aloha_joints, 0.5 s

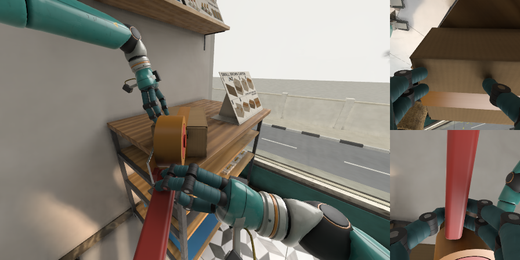R joints 16 12 -25 94 110 -55 -105, 361 82 93, 8 99 13, -28 -10 95, 16, tips 0 -18 145, 12 16 146, -12 13 146. L joints 89 42 -78 43 -66 79 21, 620 183 134, -2 -35 -94, 100 7 -5, 68, tips 0 44 146, 12 -42 147, -12 -41 147. Torso joints 481. Base. Head 8 24. Camera 199 12 271, 91 13 -40, 14 -99 0
[1.559, 0.726, -1.358, 0.759, -1.146, 1.374, 0.372, 0.54, 0.000, 0.044, 0.146, 0.012, -0.042, 0.147, -0.012, -0.041, 0.147, 0.277, 0.215, -0.440, 1.648, 1.912, -0.952, -1.829, 0.12, 0.000, -0.018, 0.145, 0.012, 0.016, 0.146, -0.012, 0.013, 0.146, 0.481, 0.000, 0.000, 0.000, 0.139, 0.418]

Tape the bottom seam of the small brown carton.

[1.548, 0.729, -1.362, 0.770, -1.153, 1.360, 0.369, 0.56, 0.000, 0.043, 0.146, 0.012, -0.049, 0.147, -0.012, -0.042, 0.147, 0.283, 0.192, -0.428, 1.566, 1.935, -0.990, -1.909, 0.01, 0.000, 0.006, 0.133, 0.012, -0.005, 0.137, -0.012, -0.007, 0.137, 0.481, 0.000, 0.000, 0.000, 0.139, 0.417]
